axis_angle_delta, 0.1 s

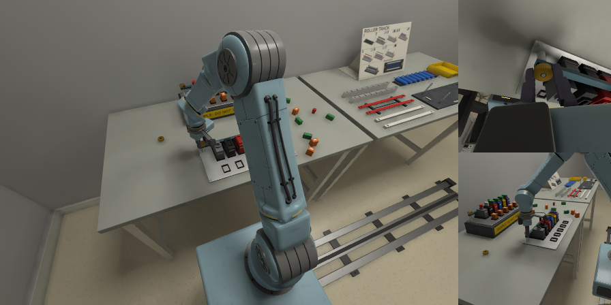R 528 94 64, 0 0 -100, 55 -83 0, 26. Base. Head -20 50. Camera 12 158 615, 60 -23 -77, -35 -94 0

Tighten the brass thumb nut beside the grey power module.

position: 0.7 0.2 -0.1; rotation: -0.02 -0.01 -1.00 29.0; gripper: 0.0
